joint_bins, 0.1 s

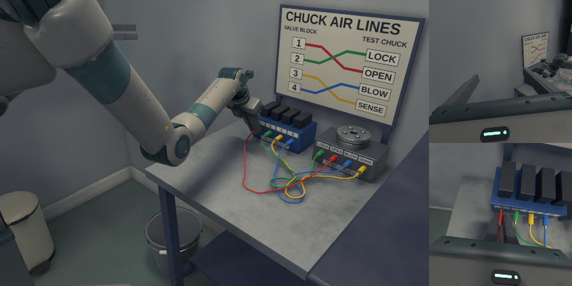R joints 26 -2 -13 79 -3 -75 13, 744 -142 57, 51 0 -86, 1 -100 0, 14. L joints -4 26 20 123 -102 50 -38, 589 322 365, 84 -54 -7, -54 -84 -2, 128. Torso joints 902. Base. Camera -135 -795 629, 62 61 -50, 69 -72 -2

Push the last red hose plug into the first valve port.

130 128 128 124 128 129 128 0 128 128 128 128 128 128 128 255 128 128 128 128
